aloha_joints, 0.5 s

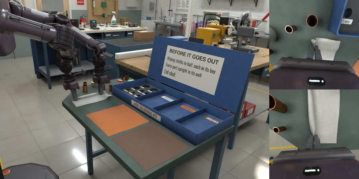R joints 74 -4 -113 79 -62 -22 153, 402 86 15, 18 4 -98, 34 -94 3, 4. L joints 76 18 -110 58 -61 2 152, 563 144 14, 1 -3 -100, 34 -94 3, 4. Torso joints 786. Base. Camera 368 -1142 562, 29 88 -37, 95 -30 3
[1.332, 0.315, -1.926, 1.004, -1.060, 0.040, 2.660, 0.04, 1.286, -0.062, -1.974, 1.386, -1.081, -0.384, 2.664, 0.04, 0.786, 0.000, 0.000, 0.000]

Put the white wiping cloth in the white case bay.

[1.355, 0.319, -1.909, 1.031, -1.090, 0.036, 2.676, 0.05, 1.309, -0.040, -1.952, 1.427, -1.116, -0.383, 2.681, 0.05, 0.786, 0.000, 0.000, 0.000]
